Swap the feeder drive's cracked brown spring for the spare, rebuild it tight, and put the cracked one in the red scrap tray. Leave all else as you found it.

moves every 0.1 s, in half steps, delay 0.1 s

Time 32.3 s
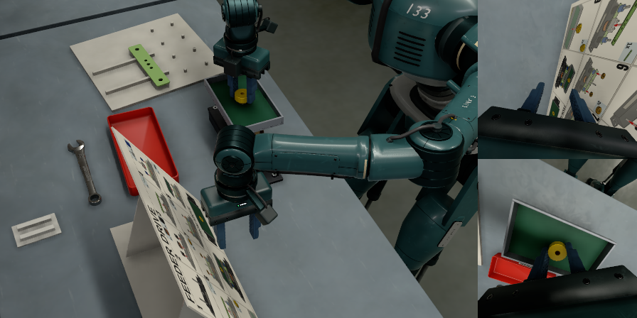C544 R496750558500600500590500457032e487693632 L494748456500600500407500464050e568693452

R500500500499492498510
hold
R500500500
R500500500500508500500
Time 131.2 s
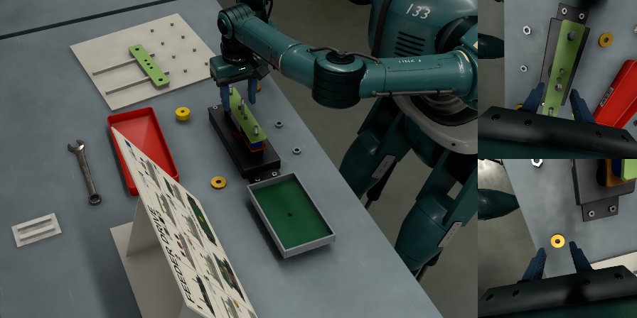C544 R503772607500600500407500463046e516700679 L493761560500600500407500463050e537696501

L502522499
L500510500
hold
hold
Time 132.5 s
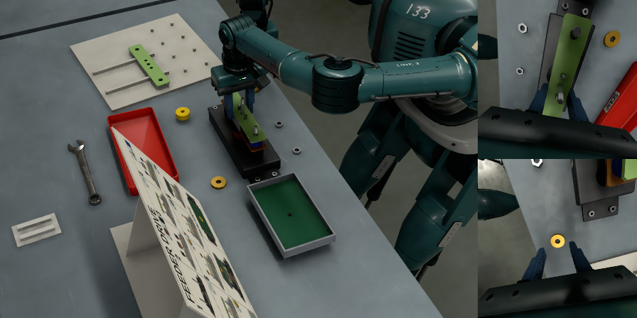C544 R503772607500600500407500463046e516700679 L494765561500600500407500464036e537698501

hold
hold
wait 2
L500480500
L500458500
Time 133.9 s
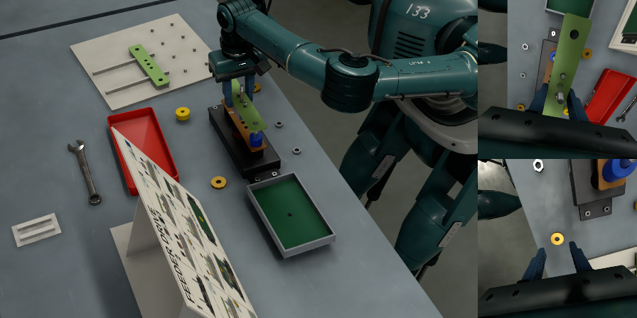C544 R502764606500600500407500463046e517699680 L494746544500600500407500463036e542688487

R482422460 L500498389e534496427
R474440441 L500498389e541500427
R466466422 L500498389e540504433
R463488411e430458413 L501498391498500501500e540502440
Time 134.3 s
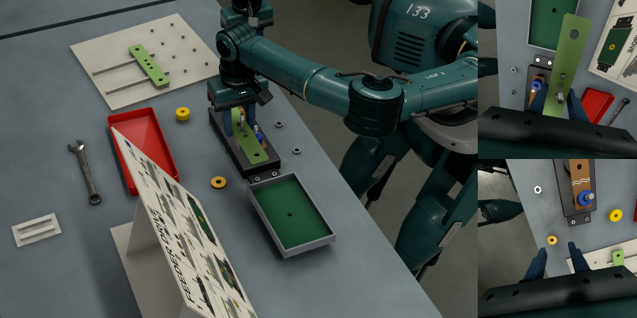C544 R497751595500600500407500463042e506692670 L494746520500600501407500463036e550688471

R463500411 L500498389e542500445
R466502421 L500498389e543502449
R475504437 L502498389e541506454
R482510453 L501498391e538504461
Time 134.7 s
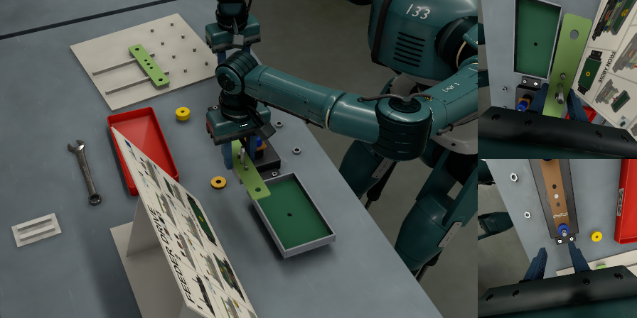C544 R490751578500600501407501463042e495686653 L494747497500600500407500464036e559689460

R488524474 L501498391e536502466
R495540491 L501496391
R500552500 L501496393
R500554500 L501498399
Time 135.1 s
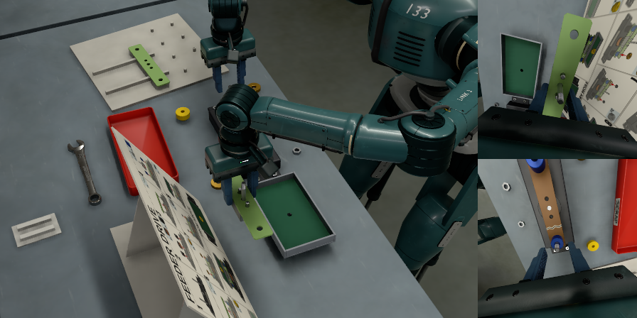C544 R489759575500600500407500463042e493689648 L495747474500600500407500464036e567690453

R500544500 L499498413
R501530502 L499496429
R501514502 L500496452
L501496468
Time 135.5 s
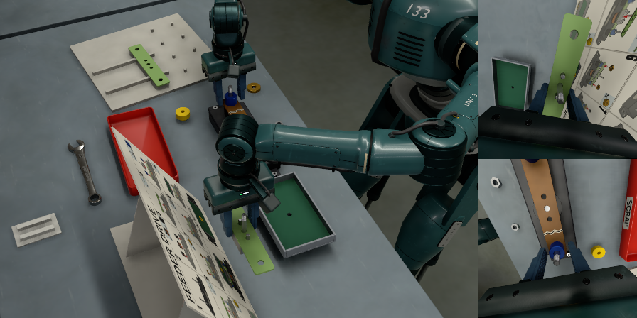C544 R489765575500600500407500463042e492692648 L495747458500600501407500463036e569691451

L500496485
hold
hold
R500500500500500500460
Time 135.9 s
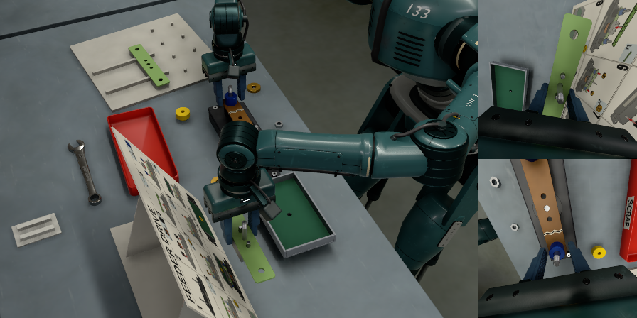C544 R489765575500600500407500463042e492692648 L495746457500600500407500463036e569691451

R500500500500500500460
R500500500500500500461
hold
hold
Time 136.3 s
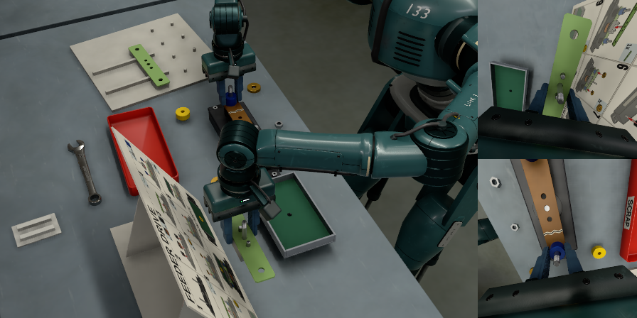C544 R489765575500600500407500463027e492692648 L495747457500600500407500463036e569691451

L500498500
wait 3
R500480500
R500458500
R500438500
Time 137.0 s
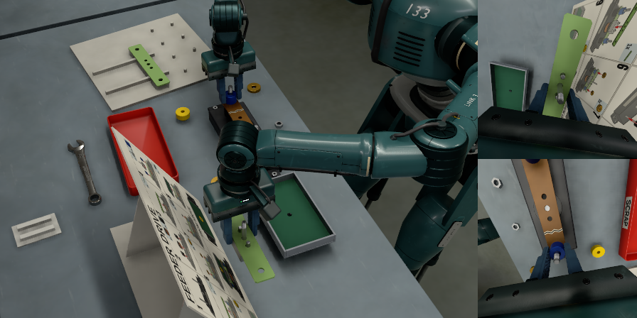C544 R489761575500600500407500463027e493690648 L495747457500600500407500463036e569691451

R502432501
R512442505
R529458512
R557474522e516484524
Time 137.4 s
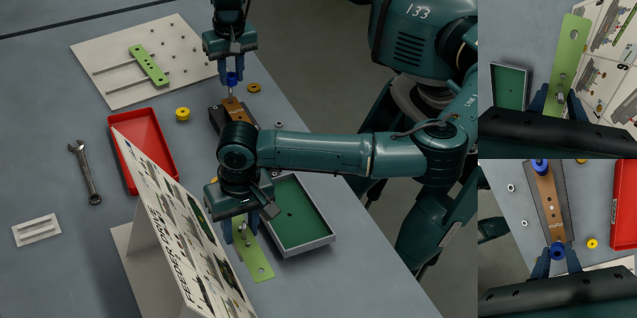C544 R491750576500600500407500463027e495686651 L495747457500600500407500463036e569692451

R581488532e518492532
R588510534e515502529
R579534533e510512518
R554564521
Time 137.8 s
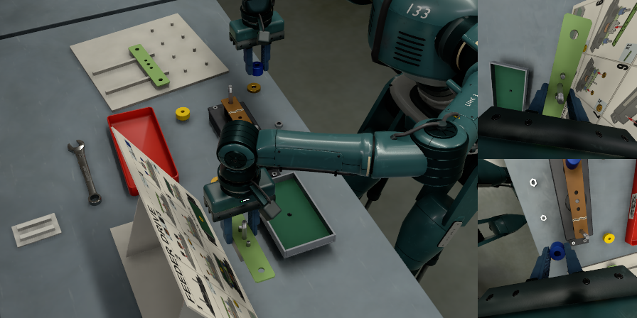C544 R508751583500600500407500463027e498686656 L495746457500600500407500464036e569691451

R528586510
R510598505
R503596503
R501584502
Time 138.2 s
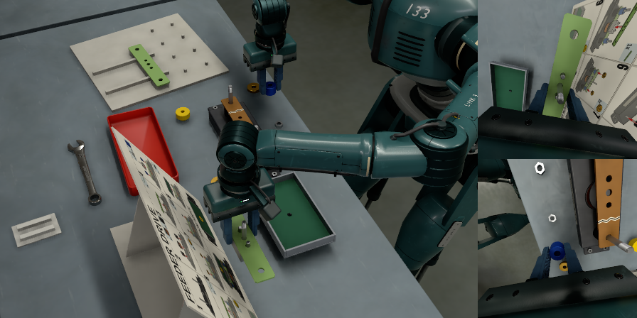C544 R512771584501600500407501463027e495695654 L495747457500600500407500463036e569691451

R500566500e490524482
R500546500
R500528500
R500514500
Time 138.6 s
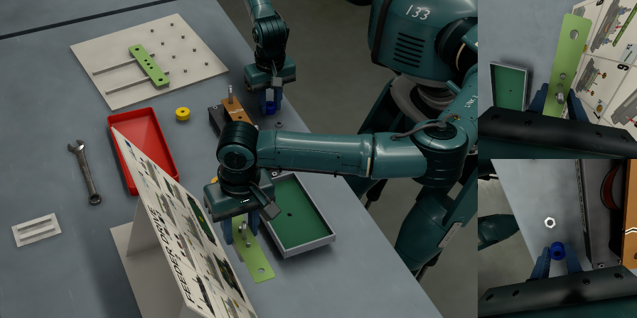C544 R512781584500600500407500463027e494699652 L495747457500600500407500463036e569692451

hold
hold
R501504502500500500515
hold
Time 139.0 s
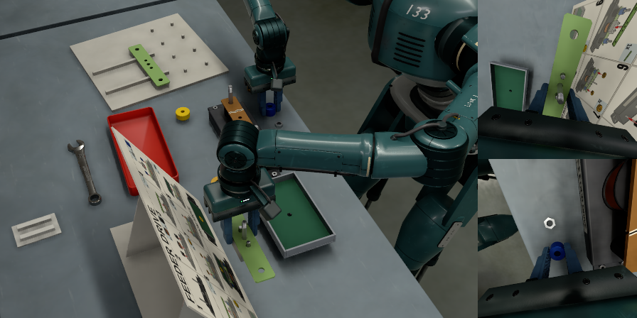C544 R512782584500600500407500463027e494699652 L495747457500600500407500463036e569692451

hold
hold
R502496499
R500478500
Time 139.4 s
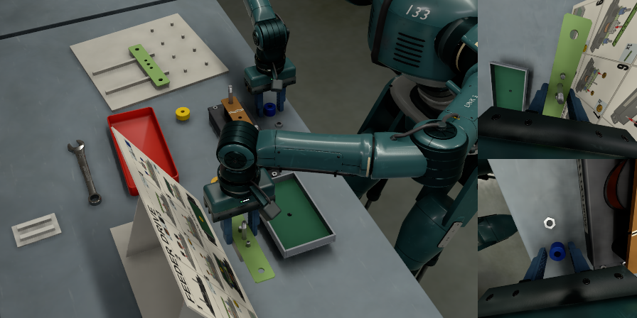C544 R512782584500600500407500463042e494699652 L495747457500600500407500463036e569692451

R500452500
R499424498
R498402494
R497394482e505450494
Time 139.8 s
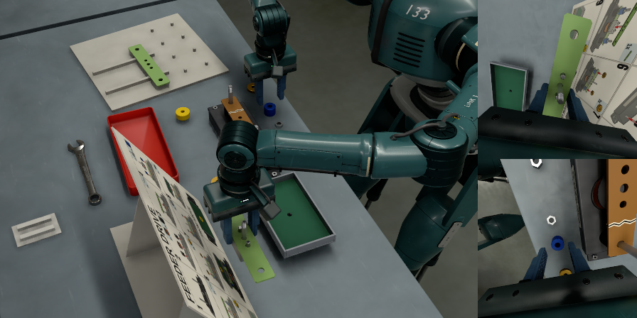C544 R511767584500600500407500463042e496693655 L495747457500600500407500463036e569692451

R494400466e495444476
R486428439
R481456416
R480480399
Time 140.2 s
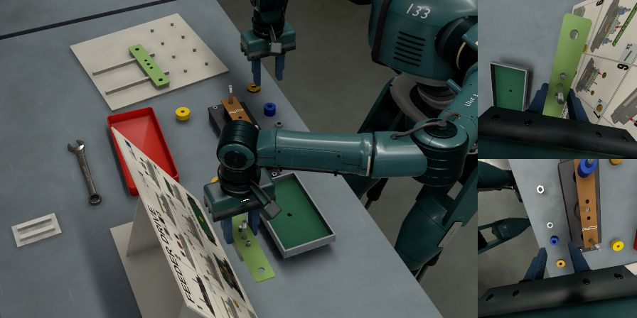C544 R509751572500600500407500463042e492684644 L495747457500600500407500463036e569692451

R478494394
R478500394
R478502400e489496401
R481504416e495498420
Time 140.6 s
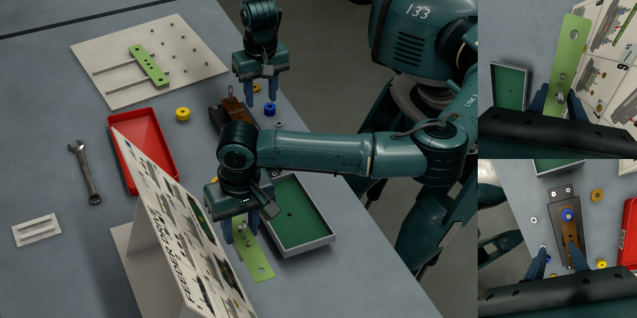C544 R504751550500600501407500463042e488682622 L495747457500600500407500463036e569691451

R487508435e499504440
R490520461e499512461
R495534483e497518482
R498550494e496524487
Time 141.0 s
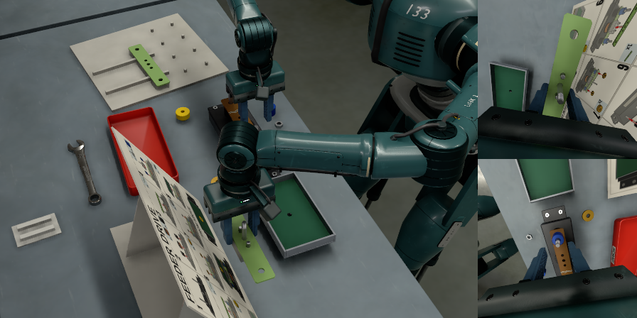C544 R502755541500600501407500463042e487684612 L495747457500600500407500463036e569691451

R499560498
R500550500
R501534502
hold
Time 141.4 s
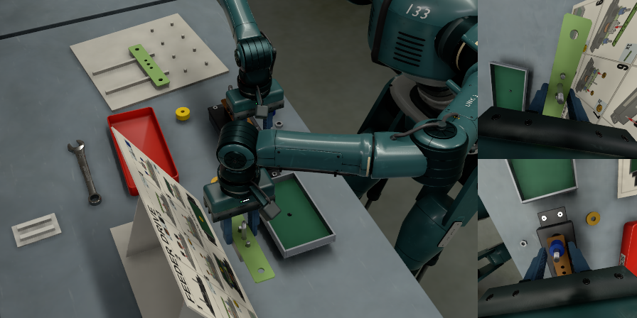C544 R502765540500600500407500463042e487690611 L495747457500600500407500463036e569692451

hold
R500500500
R500500500500500500460
R500500500500500500460
R500500500500500500460
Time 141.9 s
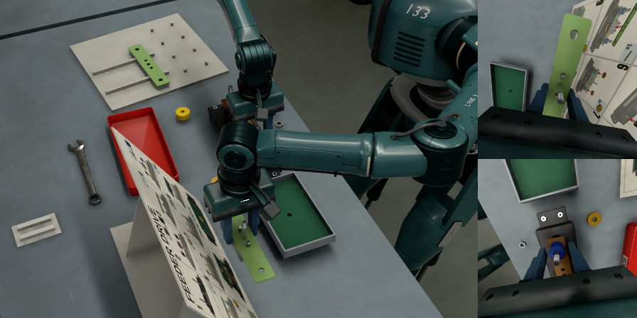C544 R502765540500600500407500463036e486690611 L495747457500600500407500463036e569692451

hold
hold
hold
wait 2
R500478500
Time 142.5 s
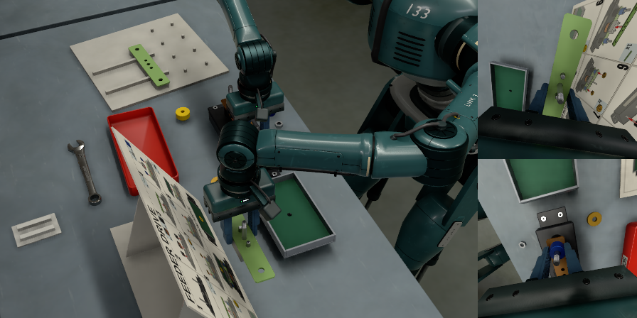C544 R502765540500600500407500463027e486690611 L495747457500600500407500463036e569692451

R500456500
R500438500
R501432504
R510442514
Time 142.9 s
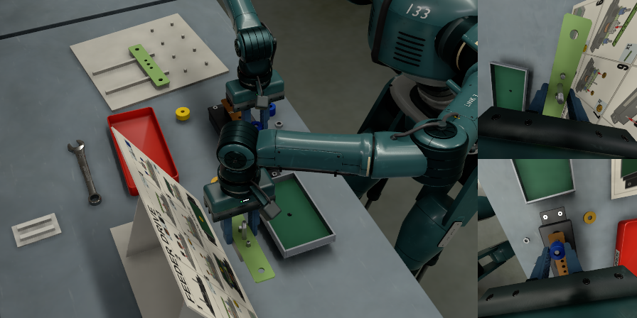C544 R502754540500600500407500463027e487685613 L495747457500600500407500463036e569692451

R525458526
R546474549e505478538
R562488567e506480548
R569510575
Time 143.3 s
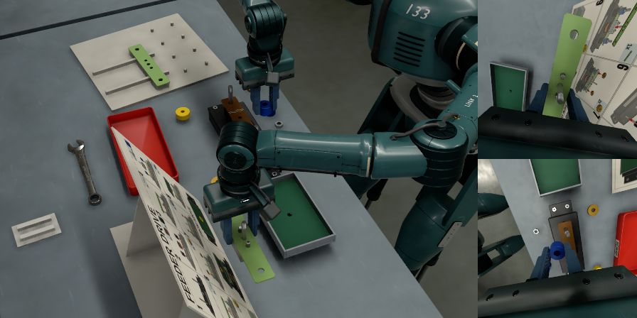C544 R511748550499600500407499463027e488680620 L495747457500600500407500463036e569692451

R563530571
R544558549
R525584528
R512598511
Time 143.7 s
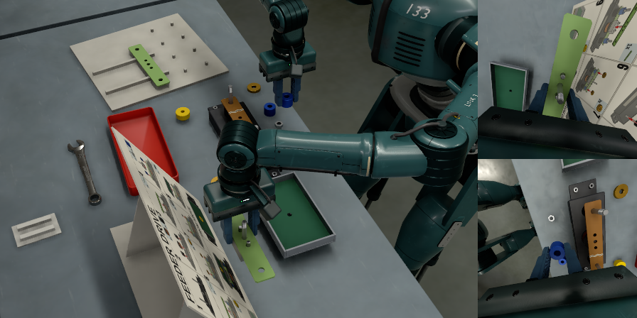C544 R520759560500600500407500464027e487685625 L495747457500600500407500463036e569692451

R505600503e491552476
R500588500e492544481
R500572500
R500548500
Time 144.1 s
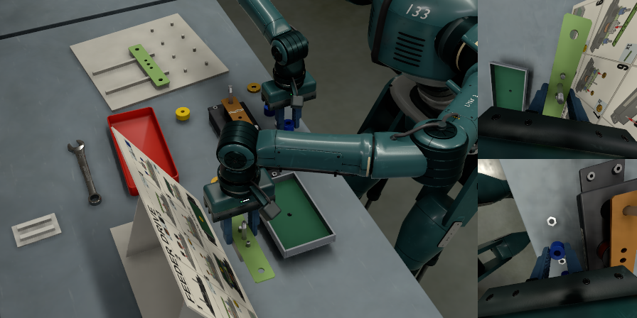C544 R521778561500600500407500463027e486695621 L495747457500600500407500463036e569692451

R500530500
R500514500
R501504502
hold
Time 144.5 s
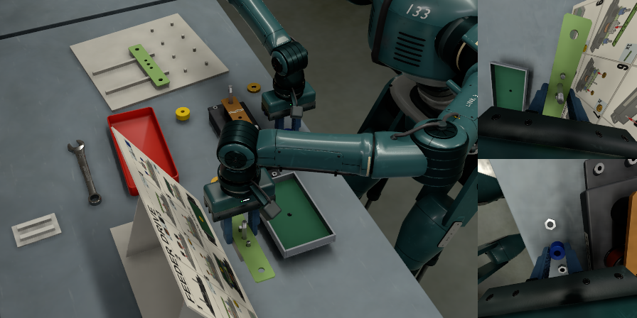C544 R521781561500600500407500463027e486698621 L495747457500600500407500463036e569692451

hold
hold
R501504502500500500515
hold
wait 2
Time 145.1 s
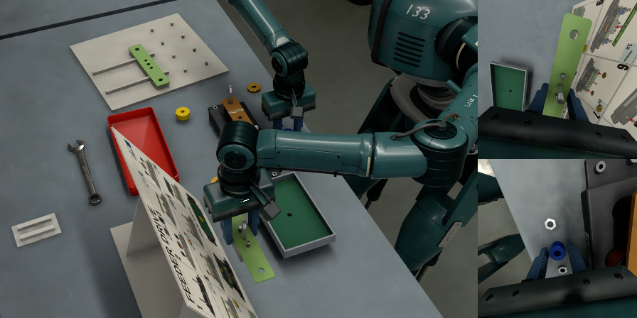C544 R521782561500600500407500463042e486698621 L495747457500600500407500463036e569692451

R500488500
R500468500
R498440501500500500508
R498416499
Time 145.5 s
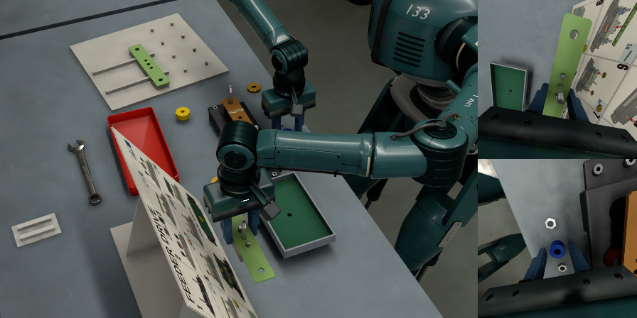C544 R521778561500600500407500463042e486694622 L495747457500600500407500463036e569692451

R491402498e510440520
R480398498e513438528
R459410496
R433436493
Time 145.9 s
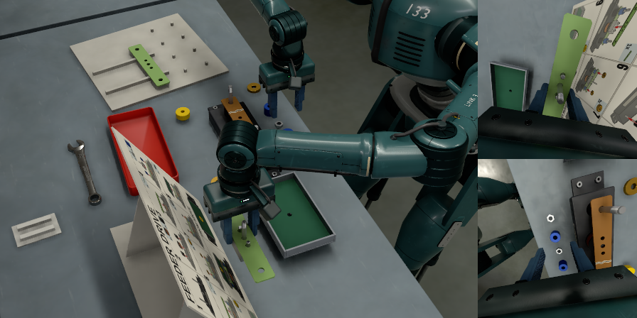C544 R518757560500600500407500463050e488683628 L495747457500600500407500463036e569692451

R418466491
R415488490
R428502490
R446508493
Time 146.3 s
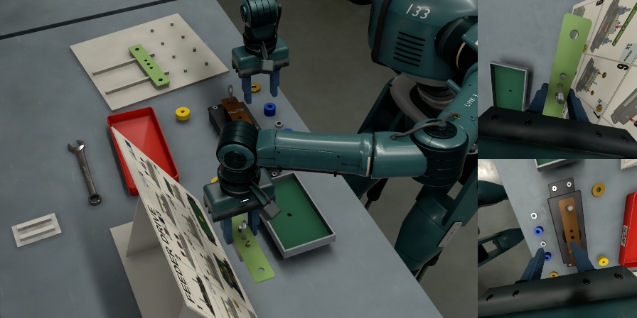C544 R501751558500600500407500464050e489683632 L495747457500600500407500463036e569692451

R466524498
R485544498e496514493
R498560501
R502564499
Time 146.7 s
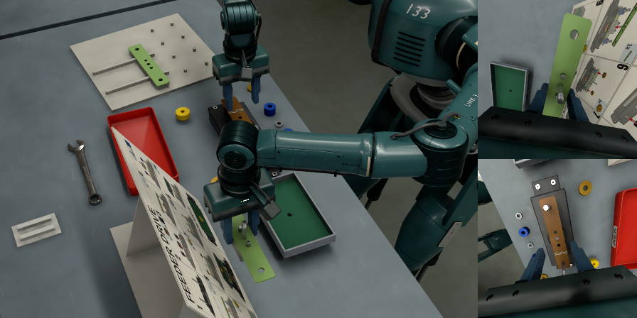C544 R495757558500600500407500463050e488687630 L495747457500600500407500463036e569692451

R502556499
R500538500
R500522500
hold
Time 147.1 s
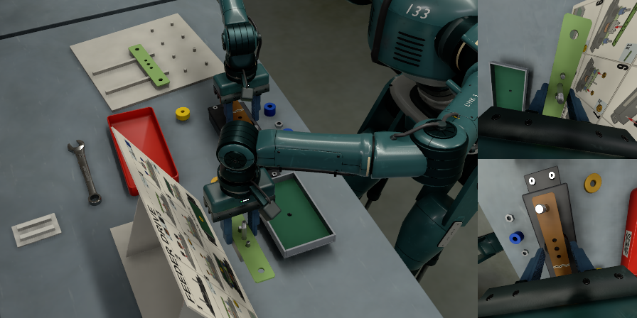C544 R495768558500600500407500463050e487691629 L495747457500600500407500463036e569692451

hold
R500498500500500500460
R501500502500500500460
R501500502500500500460
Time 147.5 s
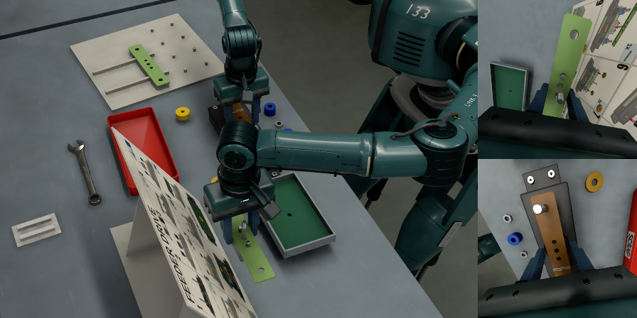C544 R495768558500600500407500463049e487691629 L495747457500600500407500463036e569692451

R500500500500500500460
hold
hold
R500500500
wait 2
R500478500
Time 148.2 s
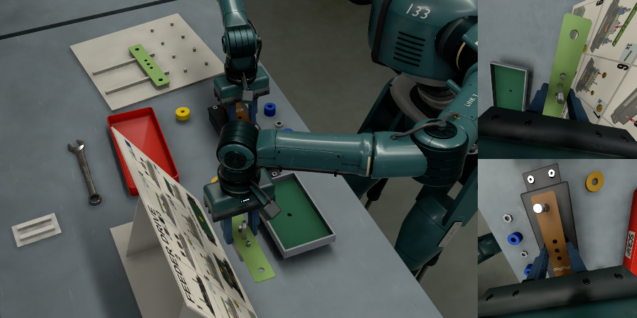C544 R495768558500600500407500463035e487691629 L495747457500600500407500463036e569692451

R500454500
R500438500
R496436499
R485442498
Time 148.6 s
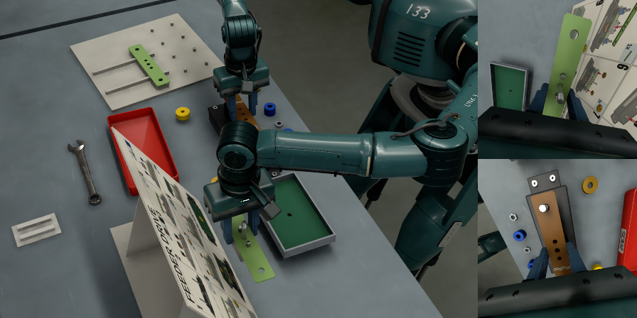C544 R495759558500600500407500463035e488687631 L495747457500600500407500463036e569692451

R465456496e505476503
R430472490500502500500
R404488487500504500500
R391496485500504500500
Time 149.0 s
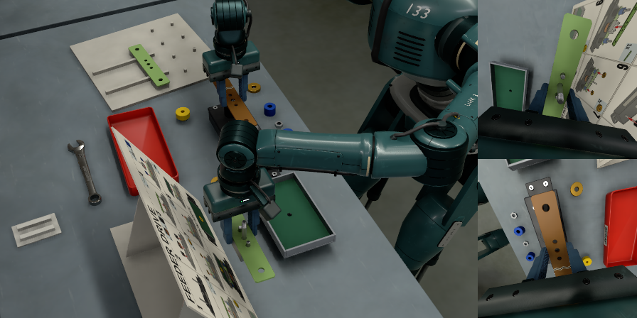C544 R485751556500600500407500464035e488684630 L495747457500600500407500463036e569691451

R387500484500504500500
R385502485
R385502485499504502500
R387506484499504502500
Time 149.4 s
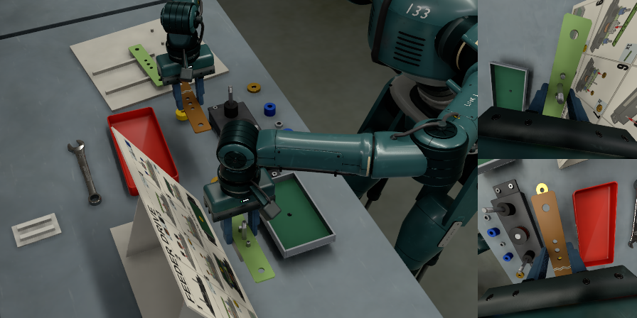C544 R461750553501600500406501467035e487688621 L495747457500600500407500463036e569691451

R393512484499504502500
R417536489
R443556492501502502500
R472570496501502502500
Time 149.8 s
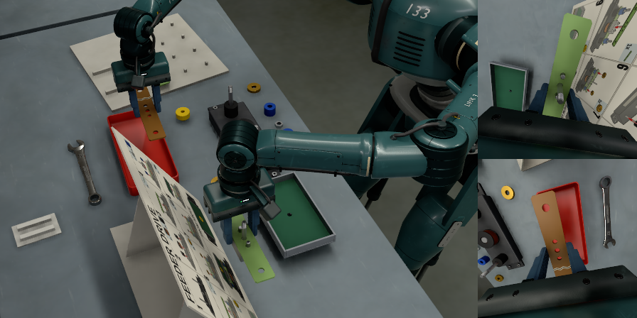C544 R441755550501600500405501469035e486694609 L495747457500600500407500463036e569691451

R491570498501502502500
R501556502
R501534502
R500516500
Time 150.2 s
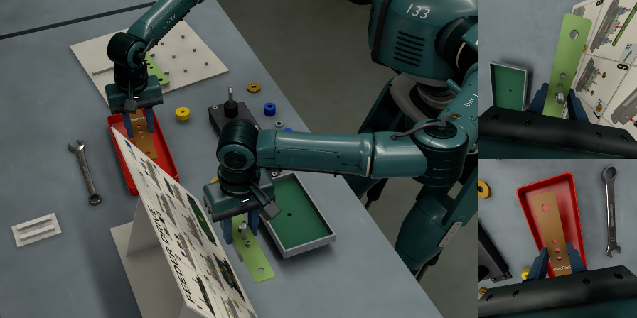C544 R439768550500600500405500470035e486700607 L495747457500600500407500463036e569691451

hold
R502500499
hold
hold
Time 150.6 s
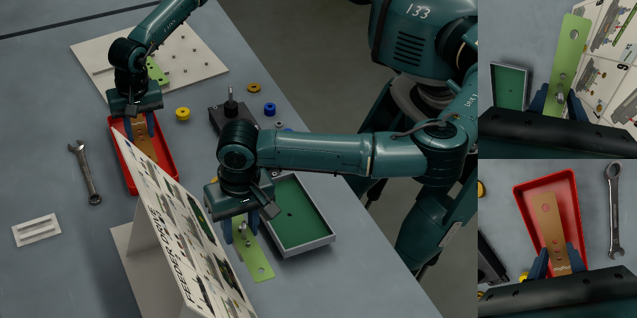C544 R439769550500600500405500470035e486701607 L495747457500600500407500463036e569691451

hold
hold
hold
R501498502
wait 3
R506502484
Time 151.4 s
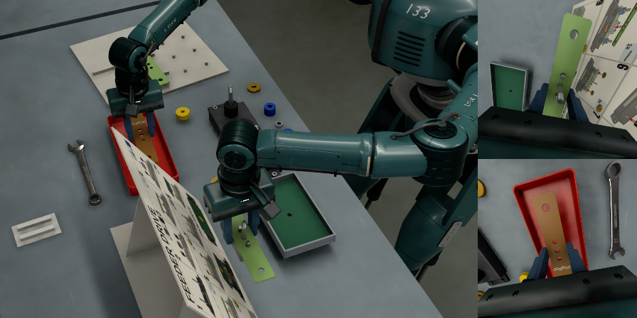C544 R439769550500600500405500470035e486701607 L495747457500600500407500463036e569691451

R510506464
R516510443500498500500
R520514435500496500500
R520520442
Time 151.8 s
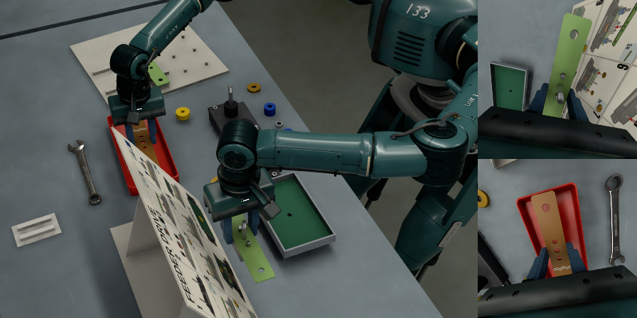C544 R441770541500600500405500469035e488703597 L495747457500600500407500463036e569691451

R514524456498498501500
R505536475
R502544491
R502540499
